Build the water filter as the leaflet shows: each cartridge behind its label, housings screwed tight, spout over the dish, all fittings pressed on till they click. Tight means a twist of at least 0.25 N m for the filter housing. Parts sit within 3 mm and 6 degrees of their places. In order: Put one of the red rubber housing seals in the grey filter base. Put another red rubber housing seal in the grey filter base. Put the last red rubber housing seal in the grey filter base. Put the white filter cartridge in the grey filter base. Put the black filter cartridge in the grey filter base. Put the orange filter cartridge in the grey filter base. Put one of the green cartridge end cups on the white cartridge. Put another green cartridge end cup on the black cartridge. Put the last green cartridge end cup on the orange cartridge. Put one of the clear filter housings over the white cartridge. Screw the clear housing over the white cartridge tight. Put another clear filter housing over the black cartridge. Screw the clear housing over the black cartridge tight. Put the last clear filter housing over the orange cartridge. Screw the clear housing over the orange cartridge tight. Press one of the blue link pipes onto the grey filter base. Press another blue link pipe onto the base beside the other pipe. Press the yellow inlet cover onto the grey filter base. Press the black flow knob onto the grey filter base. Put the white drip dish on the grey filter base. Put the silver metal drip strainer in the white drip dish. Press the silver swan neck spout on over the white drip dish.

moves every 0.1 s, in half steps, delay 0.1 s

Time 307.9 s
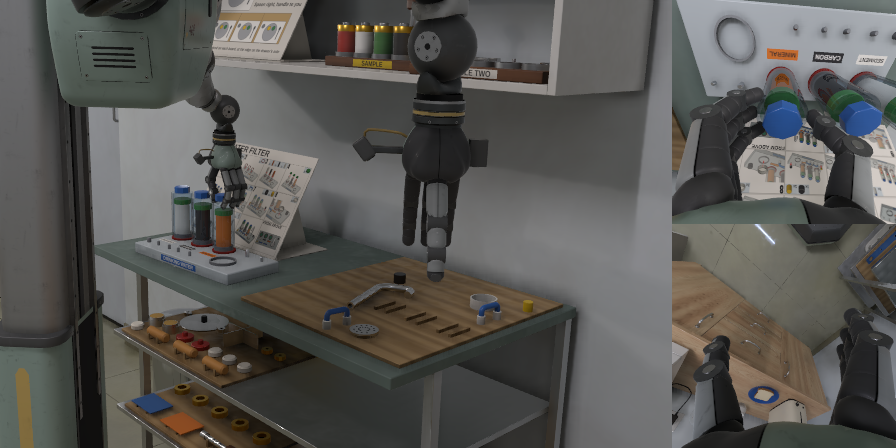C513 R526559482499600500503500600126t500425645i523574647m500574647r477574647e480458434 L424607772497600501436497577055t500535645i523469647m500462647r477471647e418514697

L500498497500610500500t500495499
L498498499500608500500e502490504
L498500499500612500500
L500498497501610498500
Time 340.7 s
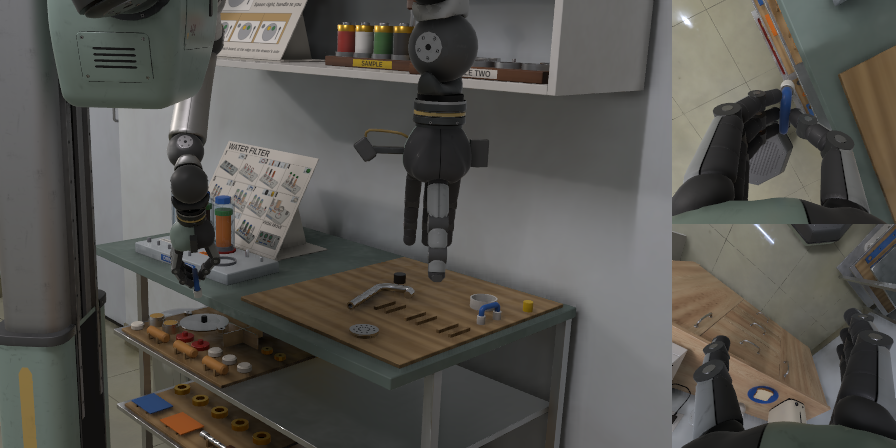C513 R527559484499600501503499600126t500425645i523574647m500574647r477574647e481458437 L424627673497592540598494521006t500513644i523489646m500489647r477490647e424503706

B522550500
B523551500
B521546500
B516537499
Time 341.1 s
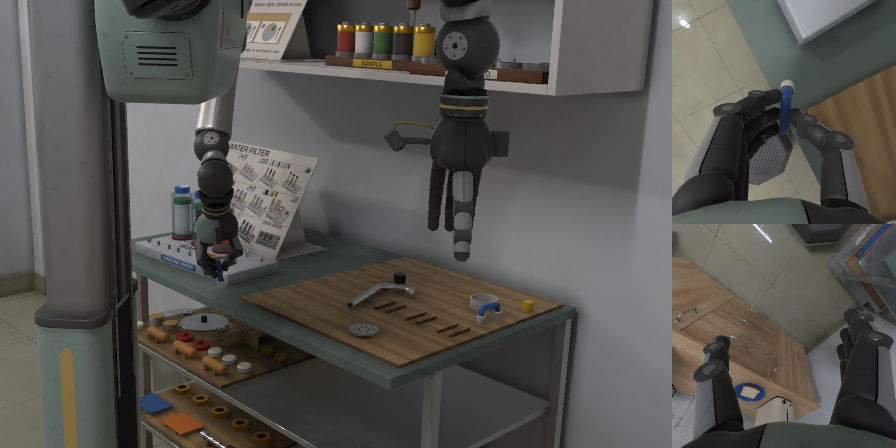C513 R538559506498600500503500600126t500425645i523574647m500574647r477574647e491458457 L435628695496592539598495521006t500513644i523489646m500489647r477490647e434503725

L493494490 B510523499
Lt500480491i500511495r500511495
hold
hold
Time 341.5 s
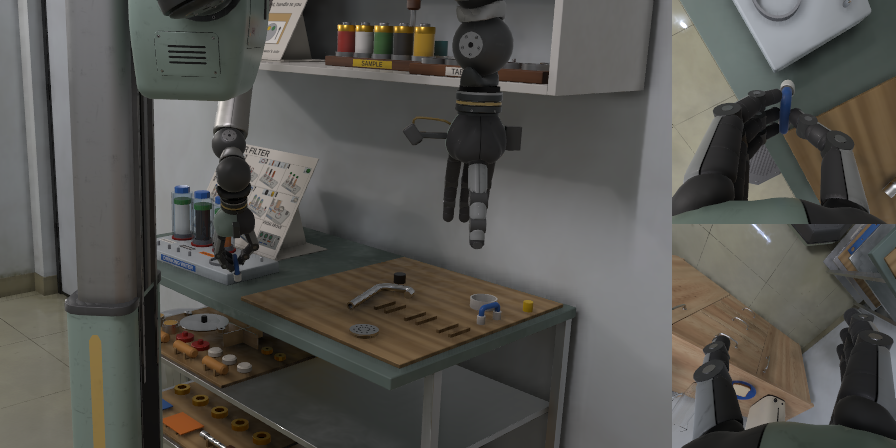C513 R543559517498600500504500600126t500425645i523574647m500574647r477574647e495458467 L440628706496592539598495521006t500513644i523489646m500489647r477490647e440503736

hold
hold
hold
hold
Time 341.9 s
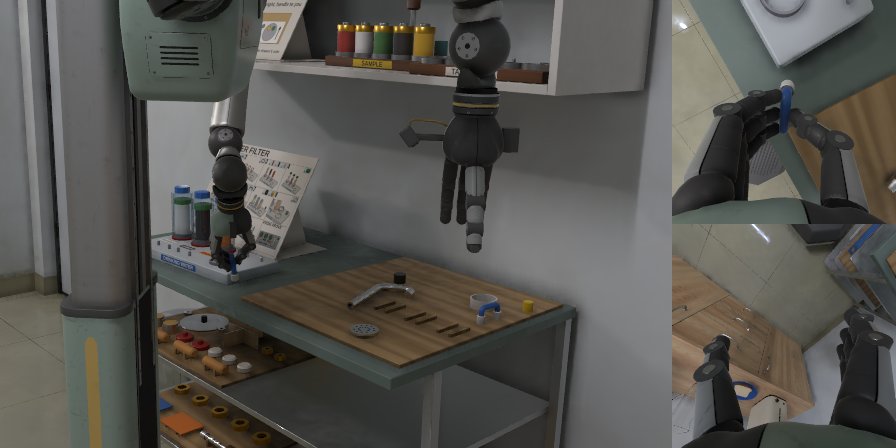C513 R542559514499600500504500600126t500425645i523574647m500574647r477574647e496458467 L439627704497592540598495521006t500513645i523489646m500489647r477490647e440503736

hold
hold
hold
L474494516504490498500
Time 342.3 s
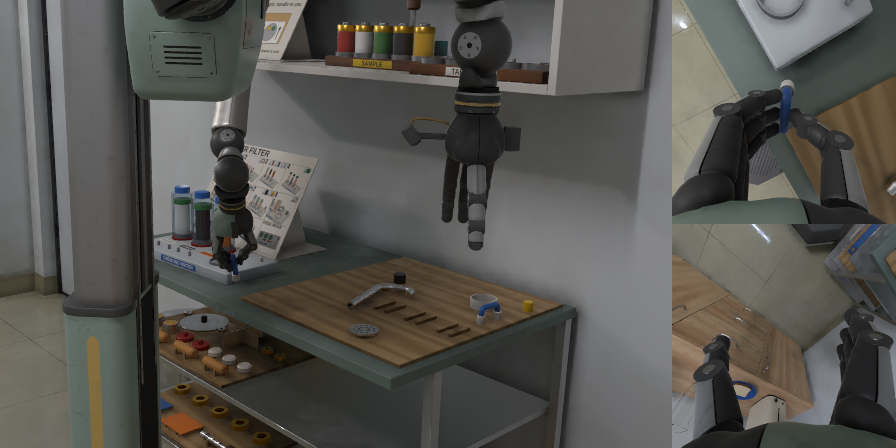C513 R542559515499600500504500600126t500425645i523574647m500574647r477574647e496458467 L440628705496592539598495521006t500513645i523489646m500489647r477490647e440503736

L446494537506480495500
L419498558505474489500
L404502571503470485500
L396506580497468480500
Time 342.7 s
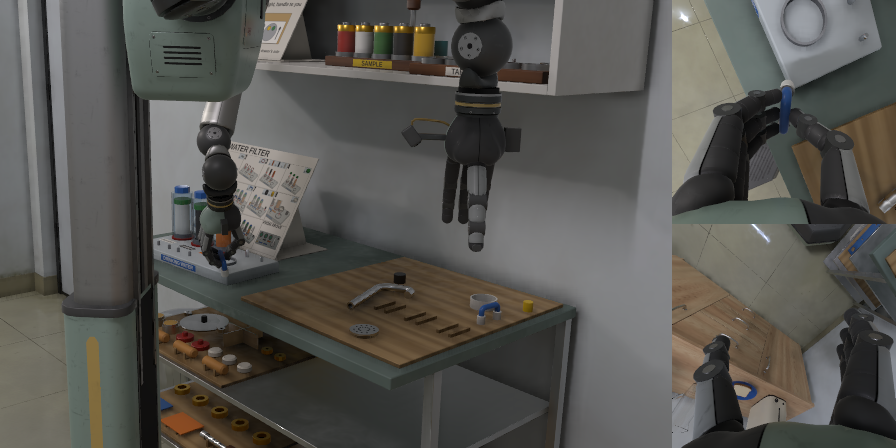C513 R542559515499600500504500600126t500425645i523574647m500574647r477574647e496458467 L429627712495591542594490533006t500513645i523489646m500489647r477490647e439500736

L395506584489470477500
L400500591482474477500
L404492599475476477500e493484503
L414482606471478482500e497492500
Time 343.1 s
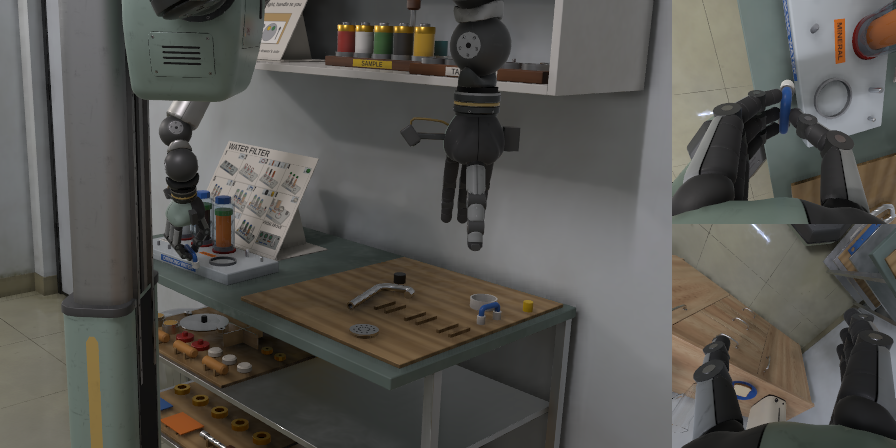C513 R542559515499600500504500600126t500425645i523574647m500574647r477574647e496458467 L407628731501594534582479554006t500513645i523489646m500489647r477490647e436496737

L426478609468480487500e491498499
L437480608469484495500
L448484603472488502500
L460492597478492506500e468530487
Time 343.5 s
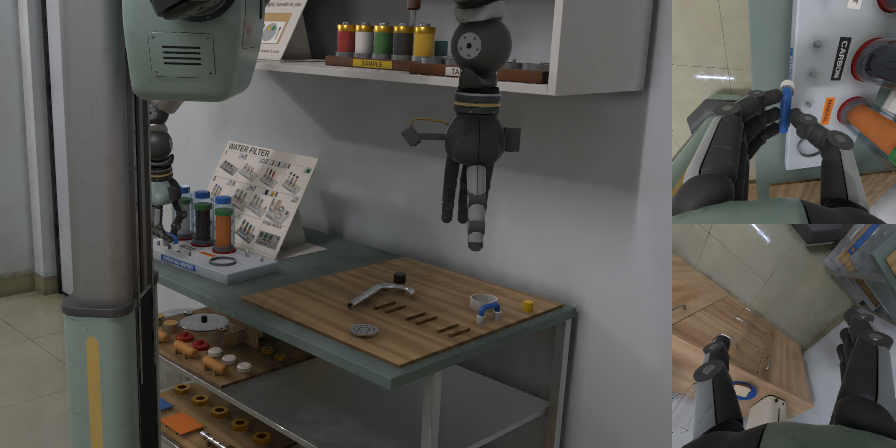C513 R542559515499600500504500600126t500425645i523574647m500574647r477574647e496458467 L393625751508599515572484568006t500513645i523489646m500489647r477490647e433496737

L467498590485494511500
L479506574489496512500
L487512555495498511500
L496514529500500507500
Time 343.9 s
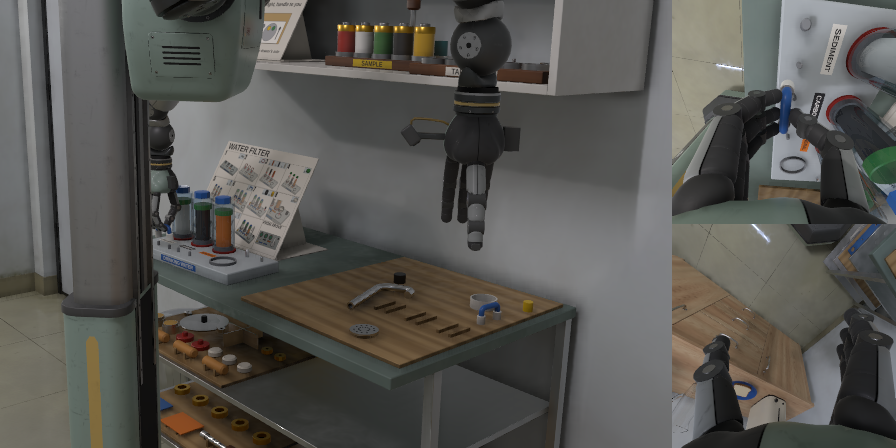C513 R542559515499600500504500600126t500425645i523574647m500574647r477574647e496458467 L385624773500600498568501574006t500513645i523489646m500490647r477490647e425503733

L499506512
hold
hold
hold
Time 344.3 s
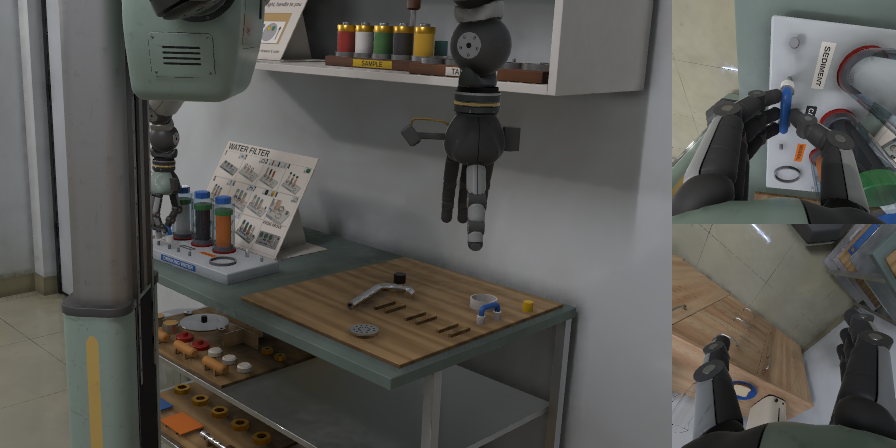C513 R542559515499600500504500600126t500425645i523574647m500574647r477574647e496458467 L384626777497600498568504574006t500513645i523489646m500490647r477490647e423507731

hold
hold
L498504503500502500500
L498508506500502503500
L499506502
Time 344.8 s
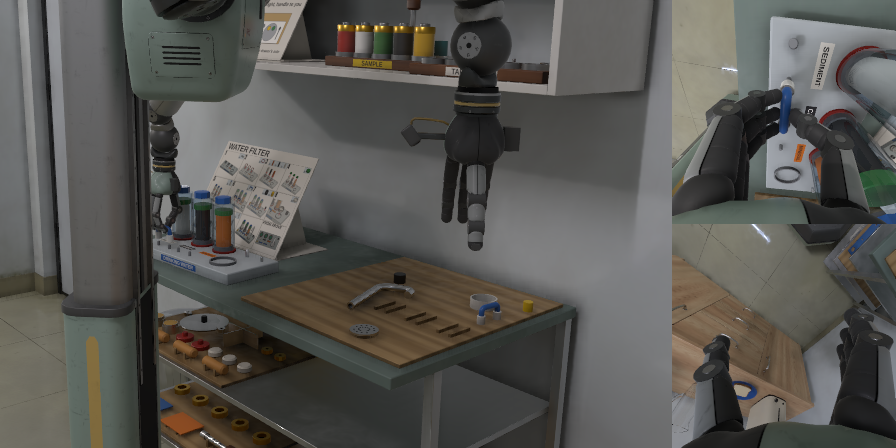C513 R542559515499600500504500600126t500425645i523574647m500574647r477574647e496458467 L384626777497600498568504573006t500513645i523489646m500490647r477490647e422507730

hold
hold
hold
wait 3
L496500499
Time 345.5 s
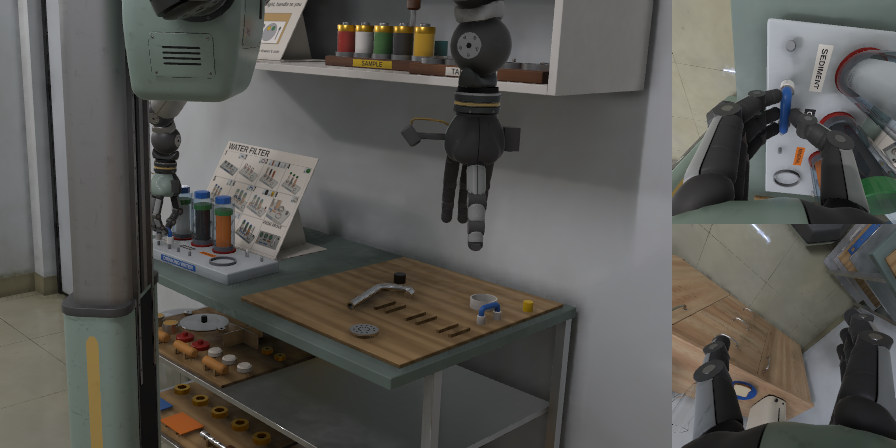C513 R542559515499600500504500600126t500425645i523574647m500574647r477574647e496458467 L384627778496600498568504573006t500513645i523489646m500490647r477490647e422508730

hold
L497504498499500502500
L498506499
L497508498
